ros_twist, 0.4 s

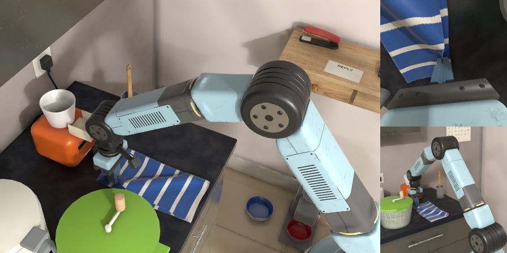R 676 -468 29, 0 0 -100, 73 69 0, 2. Camera 790 291 1024, -28 -64 -72, -93 35 6

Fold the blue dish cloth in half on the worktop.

twist: {linear: {x: 0.003, y: 0.002, z: -0.019}, angular: {x: 0.00, y: 0.00, z: 0.00}}
gripper: {position: 0.020}
